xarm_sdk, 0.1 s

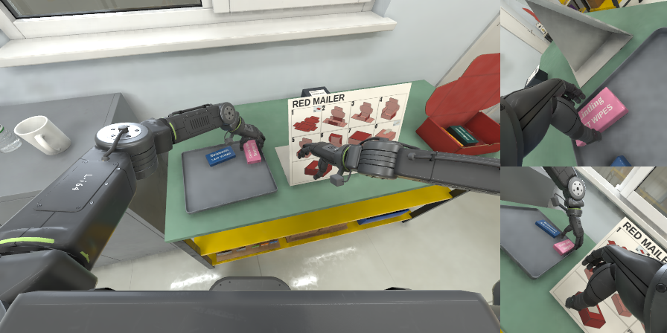R 451 -177 908, 10 17 -98, 88 45 17, 64, tips 13 1 104, 17 78 105, 3 78 105, -11 78 102, -24 80 90. L 619 -7 803, 6 2 -100, -22 98 0, 64, tips 12 -1 105, 17 -78 105, 3 -77 106, -11 -78 102, -23 -76 91. Base. Head 0 54. Camera 127 -2 1360, 58 0 -81, 0 -100 0
right.set_servo_cartesian([451.0, -176.5, 908.5, 170.1, -5.8, 118.2])
right.set_gripper_position(677)
right.move_thumb(12.6, 1.0, 104.4)
right.move_index(17.2, 77.8, 105.3)
right.move_middle(3.5, 77.8, 105.3)
right.move_ring(-10.9, 78.3, 101.9)
right.move_little(-23.7, 79.6, 90.0)
left.set_servo_cartesian([619.3, -7.5, 802.7, 179.9, 3.5, -167.3])
left.set_gripper_position(672)
left.move_thumb(12.4, -1.0, 104.6)
left.move_index(17.4, -77.5, 105.5)
left.move_middle(3.1, -77.2, 105.7)
left.move_ring(-10.8, -78.2, 102.1)
left.move_little(-22.6, -76.1, 91.3)
base.move(0.0, 0.0, 0.0)
head.move(-0.1, 54.4)

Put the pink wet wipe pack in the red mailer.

right.set_servo_cartesian([450.7, -175.8, 908.7, 170.1, -5.8, 118.2])
right.move_thumb(12.7, 1.3, 104.4)
right.move_index(17.2, 78.0, 105.3)
right.move_middle(3.5, 77.9, 105.3)
right.move_ring(-10.9, 78.4, 101.9)
right.move_little(-23.7, 79.6, 90.4)
left.set_servo_cartesian([619.4, -8.3, 792.6, 180.0, 3.9, -167.2])
left.set_gripper_position(675)
left.move_thumb(12.5, -1.3, 104.5)
left.move_index(17.3, -76.9, 105.4)
left.move_middle(3.1, -77.0, 105.7)
left.move_ring(-10.8, -78.3, 102.0)
left.move_little(-23.3, -78.9, 89.7)
base.move(0.1, 0.1, 0.0)
head.move(-0.2, 54.3)
